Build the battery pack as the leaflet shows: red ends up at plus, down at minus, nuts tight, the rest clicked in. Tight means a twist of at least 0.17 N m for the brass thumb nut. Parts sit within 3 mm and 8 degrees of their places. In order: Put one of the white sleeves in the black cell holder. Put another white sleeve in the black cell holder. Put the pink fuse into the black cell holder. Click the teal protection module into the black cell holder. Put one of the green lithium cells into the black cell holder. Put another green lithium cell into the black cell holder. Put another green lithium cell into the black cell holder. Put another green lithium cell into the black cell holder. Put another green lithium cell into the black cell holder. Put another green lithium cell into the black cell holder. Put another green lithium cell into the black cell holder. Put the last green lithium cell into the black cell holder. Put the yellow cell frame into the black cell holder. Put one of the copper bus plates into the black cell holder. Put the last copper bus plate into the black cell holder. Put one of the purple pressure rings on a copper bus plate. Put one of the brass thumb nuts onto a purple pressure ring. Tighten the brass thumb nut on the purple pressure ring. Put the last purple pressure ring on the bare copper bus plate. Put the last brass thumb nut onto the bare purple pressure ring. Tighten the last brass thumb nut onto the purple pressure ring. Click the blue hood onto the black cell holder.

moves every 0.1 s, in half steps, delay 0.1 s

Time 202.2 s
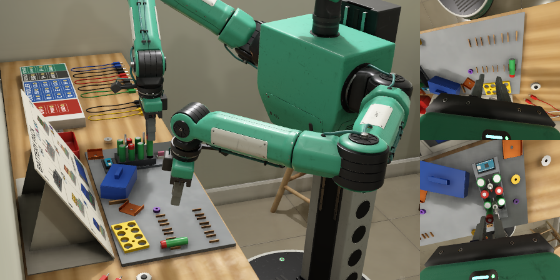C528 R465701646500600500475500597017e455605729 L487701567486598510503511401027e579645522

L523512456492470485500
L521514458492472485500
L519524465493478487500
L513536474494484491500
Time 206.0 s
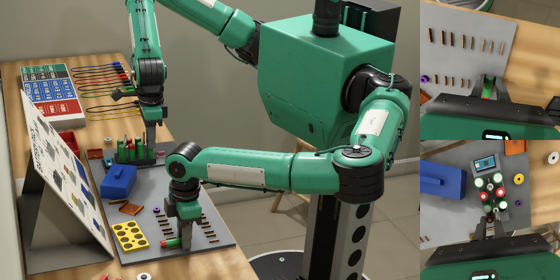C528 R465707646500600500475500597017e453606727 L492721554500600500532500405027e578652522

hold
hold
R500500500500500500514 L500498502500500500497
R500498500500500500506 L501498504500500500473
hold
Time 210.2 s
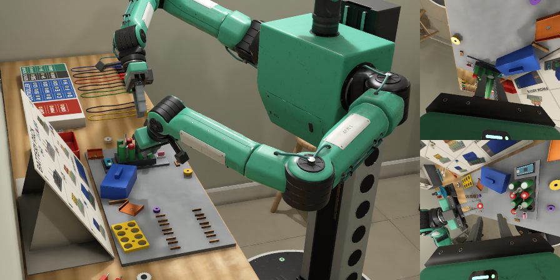C528 R459681642521574436477567570030e460628768 L465697620473576559413507451017e556665535

R503494497496500499500 L490488535505520511500
R503496497496500499500 L494494528504516509500
R505502495 L496494519504512507500
R506508492500500500503e495490487 L498496511
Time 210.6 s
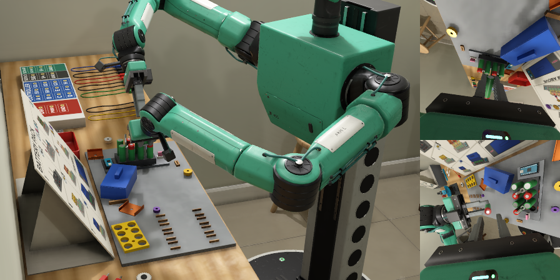C528 R459680641522571433478570568030e460629769 L462694628477572566406501466017e551669540

R511516485e491484478 L501496504500502502500
R512520479500500500494
R512518481 L504498501
R509512488
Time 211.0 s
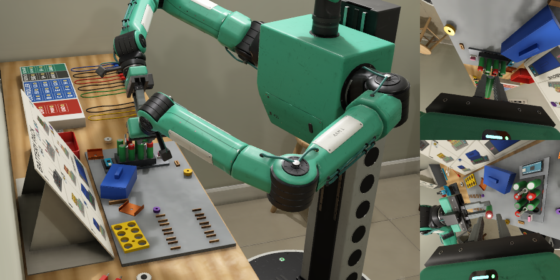C528 R460683638522571433478571567027e459627766 L462694629478571567405500469017e550669541

hold
hold
hold
R504498499500500500473
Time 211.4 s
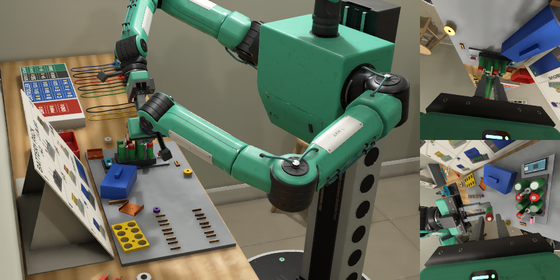C528 R461685636522571433478571567027e458626764 L462694629478571567405500469017e550669541

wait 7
R504498499 L503498497
hold
hold
hold
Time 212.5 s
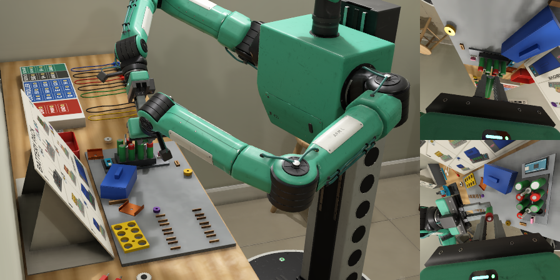C528 R461685636522571433478571567017e458626764 L462694629478571567405500469017e550669541

L502498500500500500515
L502498500500500500510
hold
R504496499
hold
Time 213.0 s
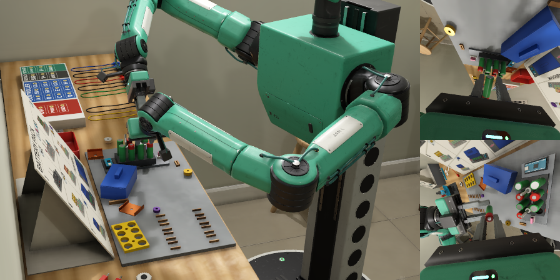C528 R461685636522571433478571567017e458626764 L462694629478571567405500469027e550669541

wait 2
R502498500 L505492495
L506486488
L509474477
L515468466500500500505
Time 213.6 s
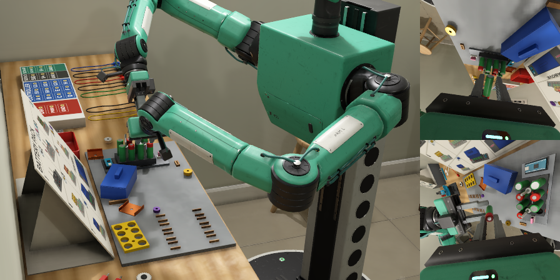C528 R461685636522571433478571567017e458626764 L462693628478571567405500469027e551669540

R504496501502500501500 L514474443491498496500
R504496501505500503500 L509490424482498492511
R505496503509500504500 L502508409473496490500
R506498507513498505500 L496520402469496489507e504456493
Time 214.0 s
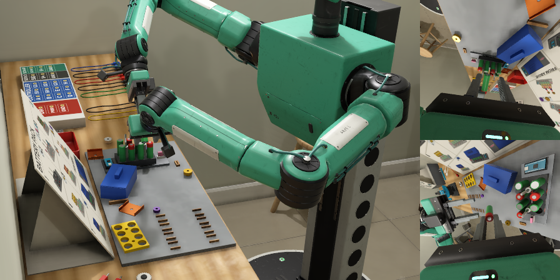C528 R461685636521572434478569568017e458625763 L464689616479576562405501468039e554664536

R507496511518500508500 L495526400466494487500
R507494513525500509500 L495526399466494487508
R510492516529500510500e502460467 L497526398466494485500
R508490519531500509500e504456464 L497526398466496485507
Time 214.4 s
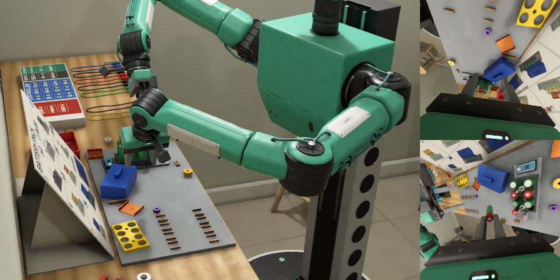C528 R462685638518581444475559577017e458618759 L462694596485590542407501464054e555655535

R507490521531500511500e507450461 L497526400466496487500
R507488521531498511500 L498524404466494487506
R508490519533498511500 L500522410467494489500
R508490519533500511500 L497520418471496490503
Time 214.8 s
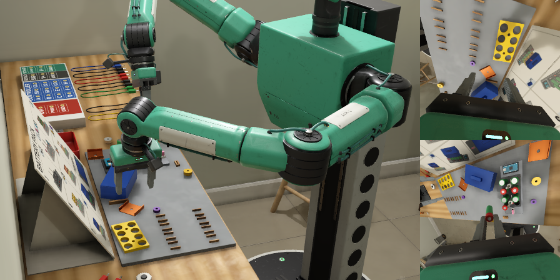C528 R463683643512593464470538588017e460608752 L461700574494598518408502460067e554650536

R508490519533500511500 L497530435477498491500
R509488521531500511500 L498542455484498493500
R504490528529500512500 L501548477
R500496537525500509500e499490480 L503548493496500501500
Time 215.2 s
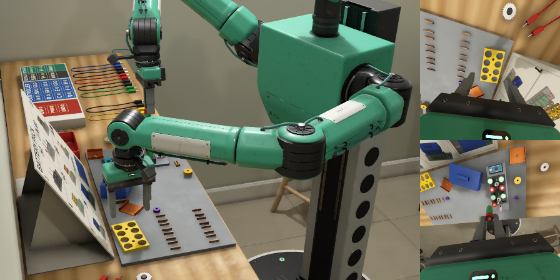C528 R464681647504599488468513594017e463597742 L460707560500600502409501458070e551649538

R496512538515500505500e482524504 L504536499
R491530533e479536515 L500522502
R494544520e482530504 L500510502
R500550508 L502502501
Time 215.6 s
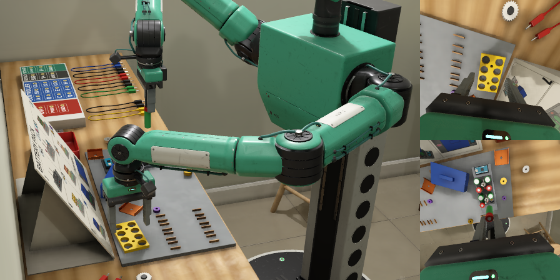C528 R463684654500600500468500595017e461598742 L460715559500600500409500458070e551653538

R502552500
R502552500
R502546501
R504536501
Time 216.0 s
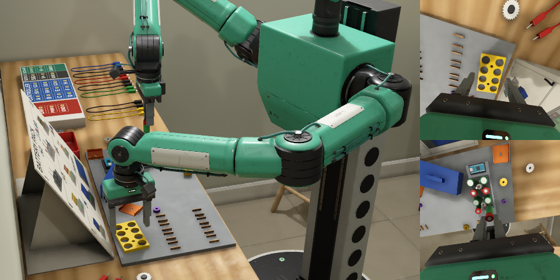C528 R463695655500600500468500595017e458602740 L460715559500600500409500458070e551653538

R504524499
R504512499
R502504500
hold
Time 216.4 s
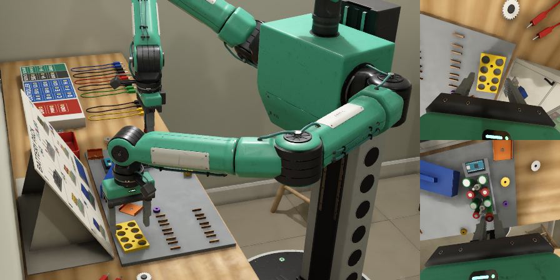C528 R463701655500600500468500595017e457604738 L460715559500600500409500458070e551653538

hold
hold
R504500499
hold
hold
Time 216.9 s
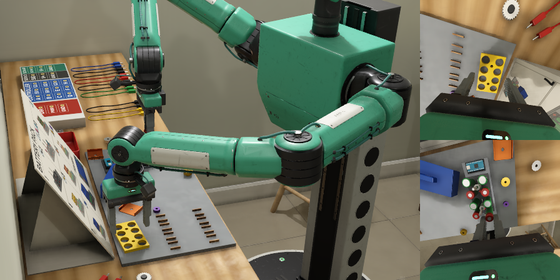C528 R463702655500600500468500595017e457604738 L460715559500600500409500458070e551653538

R502500500
R502502500
R502506500
R502506500
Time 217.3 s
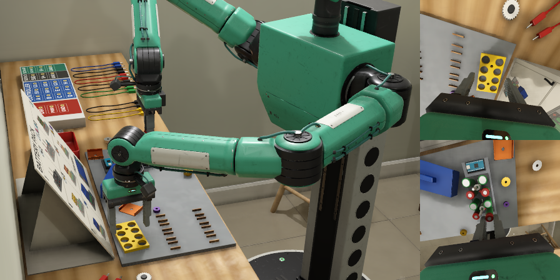C528 R463702655500600500468500595017e457604737 L460715559500600500409500458070e551653538

R502506500
R504506499
R504506499
R504506499
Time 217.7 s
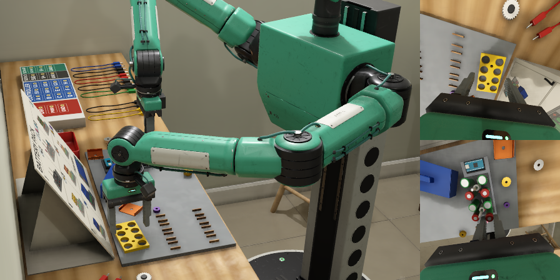C528 R463704655500600500468500595017e456604736 L460715559500600500409500458070e551653538

R504508501
R504508501
R504508501
R502506500
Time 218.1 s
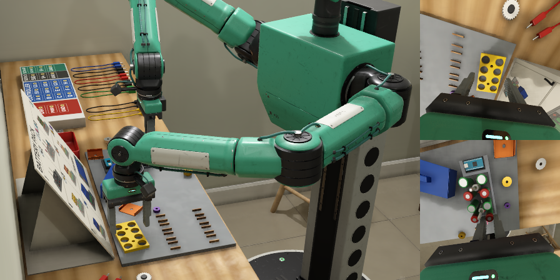C528 R463706655500600499468500595017e456605736 L460715559500600500409500458070e551653538

R502504500
R502502500
R502502501
R502504501
hold
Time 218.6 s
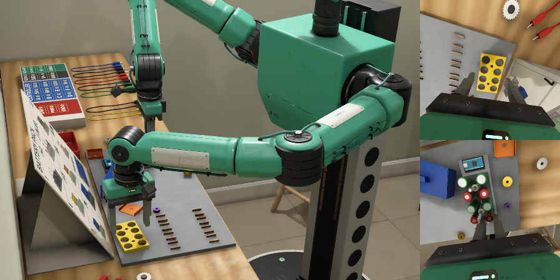C528 R463707655500600499468500595017e455605735 L460715559500600500409500458070e551653538

hold
R502502500502500500515 L500504502500500500497
R502502500502500500506 L499512504500498500506
R502500500 L499518504
L500522502500500500500
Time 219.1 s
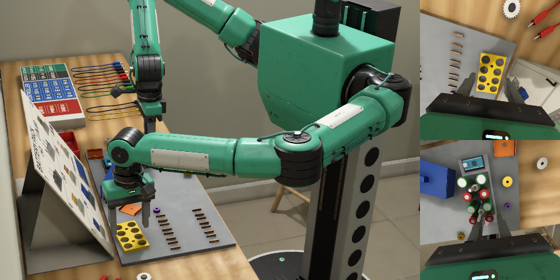C528 R463708655500600500468500595024e455605735 L460717559500600500409500457066e551654539

R502496501 L502520501
L504516501
hold
hold
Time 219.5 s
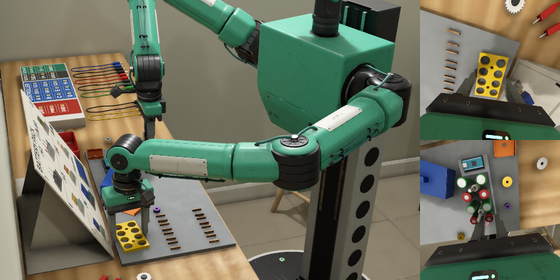C528 R463708655500600500468500595023e455605735 L459721560500600500409500458066e550656539

L502498500500500500460
L502498500500500500460
L502498500500500500460
L502498500500500500490
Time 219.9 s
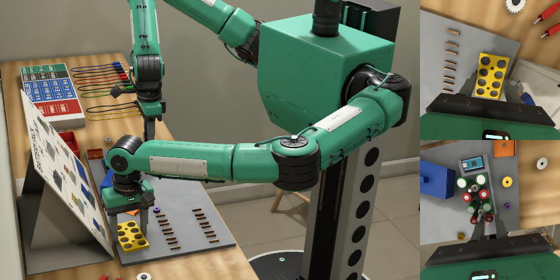C528 R463708655500600500468500595023e455605735 L459722560500600500409500458059e550656539

L502498500500500500490
R502492500 L502498500500500500490
R502482500e501502506
R502464500e505498511
R503450497 L504498501
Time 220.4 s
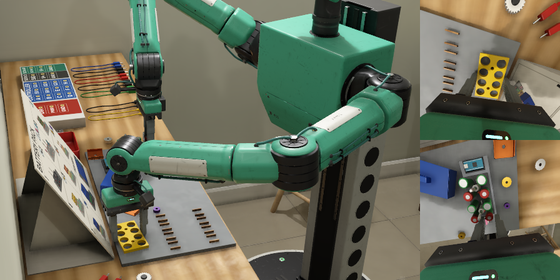C528 R463705655500600500468500595023e456605736 L459722559500600500409500458059e550656539

R500438498
R494434501500500500505
R473454517
R448480535500502500507
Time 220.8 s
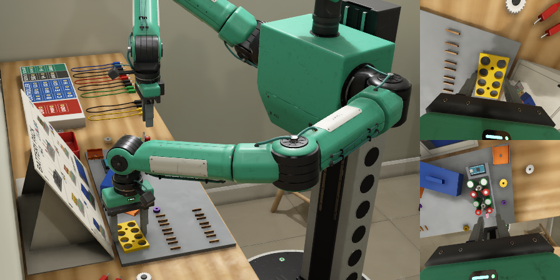C528 R461693655500600500468500595028e459602740 L460722560500600500409500458059e550656539

R429498549500504500500
R419504558500504500507
R417504558500504502500e502540551
R417502556500504502506
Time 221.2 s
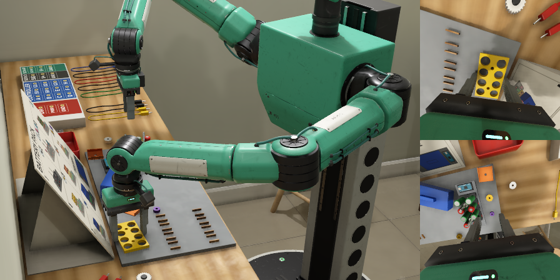C528 R445692666501600499470501596042e460607752 L459722560500600500409500458059e550656539

R411504558500506502500
R409506558502506500506
R418506554502504500500
R429502547500504502503
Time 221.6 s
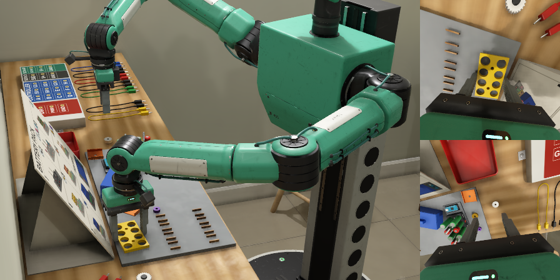C528 R426694678501600500474500597054e461614761 L459722560500600500409500458059e550656539

R444498540
R456498531500502502500
R472498521
R487498513
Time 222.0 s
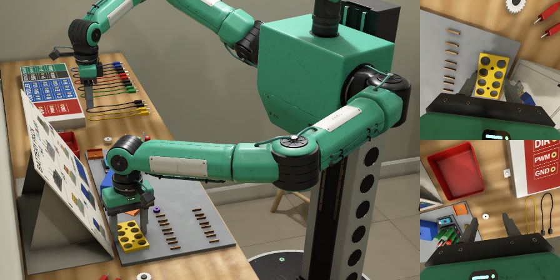C528 R414694686500600499476501597057e462617764 L460722560500600500409500458059e550656539

hold
R502496501500500502504
L502498500
R502498500500500500497
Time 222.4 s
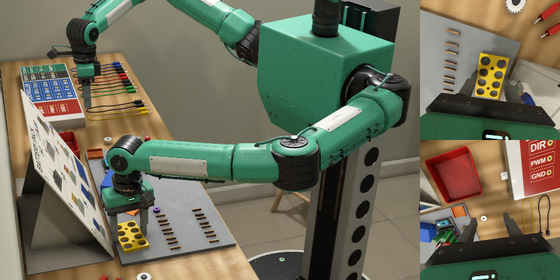C528 R413694687500600500476500597061e462618765 L459722560500600500409500458059e550656539

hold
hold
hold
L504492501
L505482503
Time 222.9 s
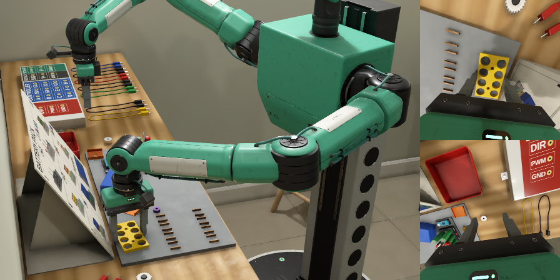C528 R413694687500600500476500597058e462618765 L459722560500600500409500458059e550656539

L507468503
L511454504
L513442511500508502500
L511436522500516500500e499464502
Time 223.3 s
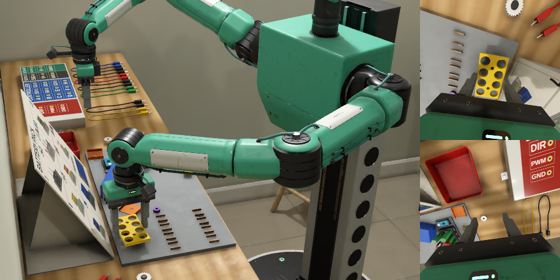C528 R413694687500600500476500597058e462618765 L460716560500600500409500458059e551653538

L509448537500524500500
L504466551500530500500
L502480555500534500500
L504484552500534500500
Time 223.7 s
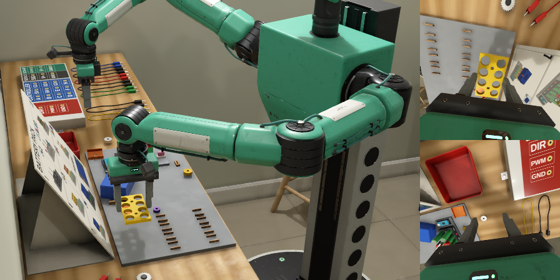C528 R413694687500600500476500597058e462618765 L462705568500600500404500473060e551647539

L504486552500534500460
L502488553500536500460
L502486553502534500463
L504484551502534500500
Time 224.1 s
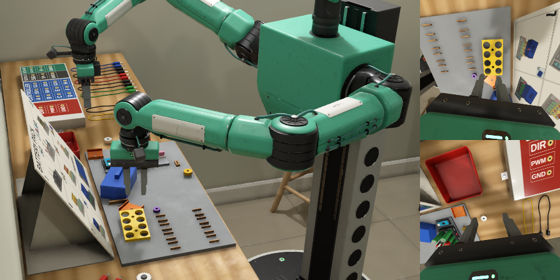C528 R413694687500600500476500597058e462618765 L462703579500600499400500499015e548646542

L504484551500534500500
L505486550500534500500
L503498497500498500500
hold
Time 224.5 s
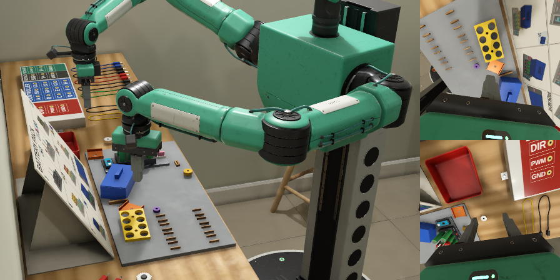C528 R413694687500600500476500597058e462618765 L462700590500600500403500524000e544645545

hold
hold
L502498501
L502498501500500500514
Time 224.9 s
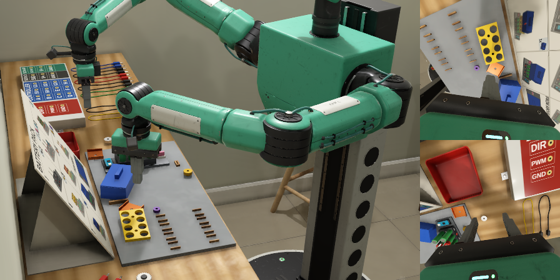C528 R413694687500600500476500597058e462618765 L462700587500600500401500517000e545645544

L501500498500498500506
L502502491500496502506
L503504485502494501500
L502506481502490500524
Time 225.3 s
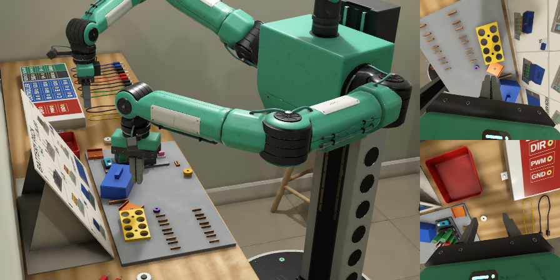C528 R413694687500600500476500597058e462618765 L462701586500600500401500516002e545645544

L503510477504484499500
L506514472504478501519
L505518462506474501500
L502520456506472501516
